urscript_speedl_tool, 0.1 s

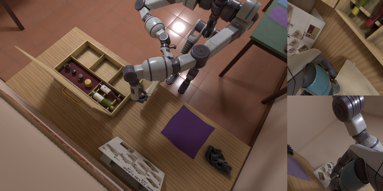R 265 1205 743, -15 61 -78, 15 -76 -63, 0, tips 20 52 151, 30 68 154, 6 67 153. L 105 1206 530, 70 69 20, 25 -49 83, 0, tips 21 -50 152, 30 -69 154, 6 -67 153. Base. Camera 2197, 7 91 40, 100 -8 0

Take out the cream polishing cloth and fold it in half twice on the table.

speedl(in_tool([0.022, -0.006, 0.022, 0.05, -0.04, -0.06]), a=5) # right
rq_move(255) # right
set_thumb([0.000, 0.000, 0.000]) # right
set_index([0.000, 0.000, 0.000]) # right
set_middle([0.000, 0.000, 0.000]) # right
speedl(in_tool([-0.007, -0.015, 0.024, 0.00, 0.00, 0.00]), a=5) # left
rq_move(255) # left
set_thumb([0.000, 0.000, 0.000]) # left
set_index([0.000, 0.000, 0.000]) # left
set_middle([0.000, 0.000, 0.000]) # left
set_base([0.000, 0.000, 0.00])
